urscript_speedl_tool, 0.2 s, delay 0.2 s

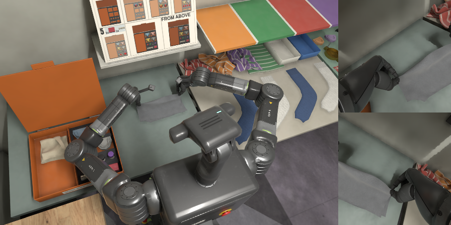R 124 1032 740, -14 97 -21, -36 15 92, 0, tips 15 39 123, 17 53 125, 7 45 63, -10 43 56, -22 42 51. L -84 1033 667, 22 97 -9, 27 -14 -95, 0, tips 16 -38 123, 17 -53 124, 6 -45 63, -10 -43 56, -22 -42 51. Base. Camera 1901, 6 86 51, 100 -7 0

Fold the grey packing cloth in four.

speedl(in_tool([0.034, -0.022, -0.059, -0.11, 0.00, -0.07]), a=5) # right
rq_move(255) # right
set_thumb([0.000, 0.000, 0.000]) # right
set_index([0.000, 0.000, 0.000]) # right
set_middle([0.000, 0.000, 0.000]) # right
set_ring([0.000, 0.000, 0.000]) # right
set_little([0.000, 0.000, 0.000]) # right
speedl(in_tool([-0.009, 0.028, -0.069, 0.14, -0.02, 0.02]), a=5) # left
rq_move(255) # left
set_thumb([0.000, 0.000, 0.000]) # left
set_index([0.000, 0.000, 0.000]) # left
set_middle([0.000, 0.000, 0.000]) # left
set_ring([0.000, 0.000, 0.000]) # left
set_little([0.000, 0.000, 0.000]) # left
set_base([0.000, 0.000, 0.00])
